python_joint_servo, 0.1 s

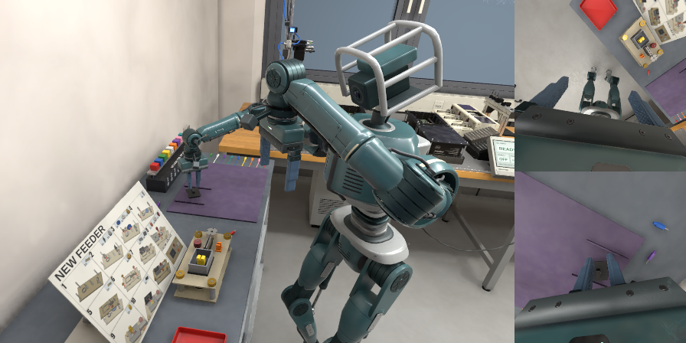R joints 70 73 -81 83 -94 79 -88, 446 -493 109, 0 0 -100, 99 12 0, 24. L joints 118 27 -77 89 -63 115 -109, 403 105 476, 0 0 -100, 0 -100 0, 110. Torso joints 455. Base. Camera 721 656 824, -39 -79 -48, -91 41 5
right.servo_j([1.213, 1.283, -1.406, 1.441, -1.643, 1.379, -1.534])
right.gripper.move(0.024)
left.servo_j([2.065, 0.471, -1.336, 1.549, -1.098, 2.007, -1.902])
left.gripper.move(0.110)
torso.move(0.455)
base.move(0.000, 0.000, 0.000)

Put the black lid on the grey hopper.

right.servo_j([1.179, 1.300, -1.400, 1.320, -1.615, 1.342, -1.588])
